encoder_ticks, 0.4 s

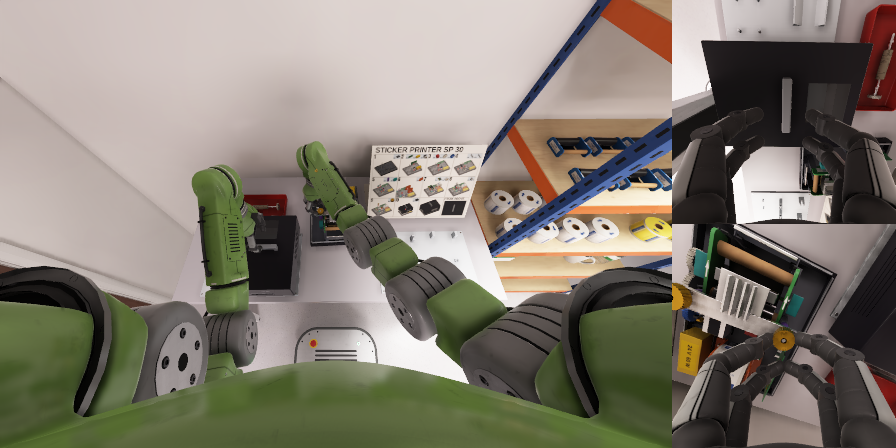R joints -28 40 10 44 141 116 52, 586 69 112, 0 0 -100, -46 89 0, 19, tips 18 -17 146, 18 18 146, -18 6 145, -18 -6 145. L joints 10 -39 83 71 115 153 -74, 409 253 202, 0 0 -100, 100 0 0, 46, tips 18 31 147, 18 -31 147, -18 -31 146, -18 31 147. Torso joints 847. Base. Head 0 60. Camera 101 1 827, 50 0 -87, 0 -100 0
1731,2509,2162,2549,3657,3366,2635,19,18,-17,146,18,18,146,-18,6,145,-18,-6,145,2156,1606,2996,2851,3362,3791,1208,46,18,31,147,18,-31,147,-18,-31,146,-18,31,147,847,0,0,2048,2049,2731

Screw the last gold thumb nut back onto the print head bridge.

1734,2517,2149,2552,3654,3368,2773,5,18,-8,142,18,5,141,-18,-6,140,-18,6,140,2157,1606,2996,2851,3362,3791,1208,46,18,30,147,18,-31,146,-18,-32,146,-18,32,147,847,0,0,2048,2049,2731
